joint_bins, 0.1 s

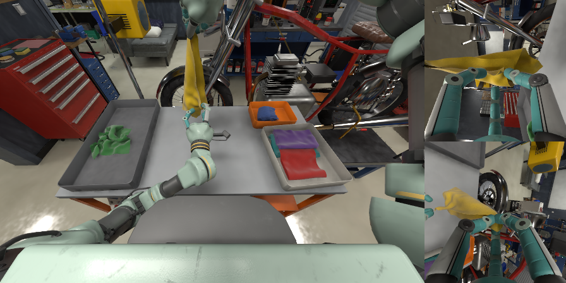R joints 121 15 -90 90 105 -79 118, 597 58 1364, 65 35 -67, 76 -35 55, 0, tips 0 -7 146, 7 1 145, -9 6 146. L joints 26 10 -57 127 100 95 -127, 524 47 1130, 100 5 7, 9 -49 -87, 37, tips 0 27 147, 23 -13 146, -23 -13 146. Torso joints 458. Base. Head 0 52. Camera 101 0 1487, 61 0 -79, 0 -100 0

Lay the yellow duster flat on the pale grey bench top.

128 128 128 128 128 128 128 0 128 128 128 128 128 128 128 128 128 129 128 128 127 129 128 129 67 128 128 128 128 128 128 128 128 128 128 128 128 128 128 128
